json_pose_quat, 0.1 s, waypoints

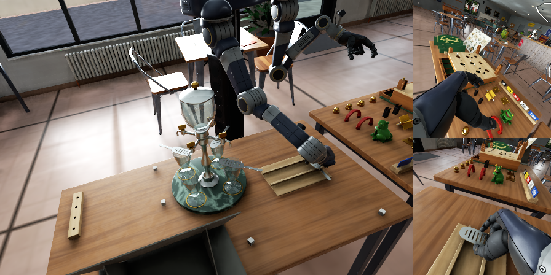R 523 -129 40, -41 17 -89, 38 92 0, 19, tips 15 23 124, 15 68 125, 7 45 63, -10 42 56, -22 42 51. L 432 325 313, 67 -46 -58, -57 -82 0, 85, tips 15 4 124, 24 -96 126, 7 -96 125, -10 -40 66, -21 -39 59. Base. Camera 867 -878 765, -65 46 -61, 63 77 -10
{"right": {"position": [0.523, -0.129, 0.040], "rotation": [0.225, -0.190, -0.955, -0.045], "gripper": 0.019, "thumb": [0.015, 0.023, 0.124], "index": [0.015, 0.068, 0.125], "middle": [0.007, 0.045, 0.063], "ring": [-0.010, 0.042, 0.056], "little": [-0.022, 0.042, 0.051]}, "left": {"position": [0.432, 0.325, 0.313], "rotation": [0.136, 0.847, -0.267, 0.440], "gripper": 0.085, "thumb": [0.015, 0.004, 0.124], "index": [0.024, -0.096, 0.126], "middle": [0.007, -0.096, 0.125], "ring": [-0.010, -0.040, 0.066], "little": [-0.021, -0.039, 0.059]}, "base": [0.000, 0.000, 0.000]}

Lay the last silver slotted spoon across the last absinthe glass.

{"right": {"position": [0.518, -0.100, 0.081], "rotation": [0.205, -0.260, -0.942, -0.056], "gripper": 0.003, "thumb": [0.016, 0.037, 0.121], "index": [0.016, 0.055, 0.122], "middle": [0.007, 0.044, 0.063], "little": [-0.021, 0.042, 0.051]}, "left": {"position": [0.430, 0.324, 0.314], "rotation": [0.142, 0.845, -0.270, 0.439], "gripper": 0.084, "thumb": [0.015, 0.003, 0.124], "index": [0.024, -0.097, 0.126]}}
